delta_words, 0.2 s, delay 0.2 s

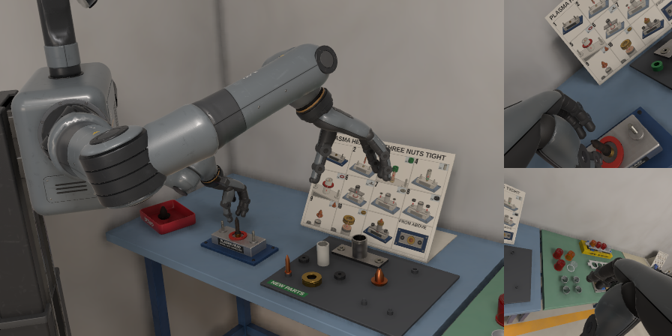R 144 414 1038, 0 100 0, 99 0 16, 96, tips 17 -13 122, 29 106 123, 6 107 125, -18 107 121. L -96 750 1612, 0 100 1, -66 1 -75, 28, tips 16 -24 124, 26 -69 124, 6 -69 124, -13 -41 66. Camera 853, -2 35 93, 100 7 0

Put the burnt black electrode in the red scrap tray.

R right 1 tipaway 0 L right 1 down 24 tipaway 0 close 14t500494499i500504500m500504500r500501500
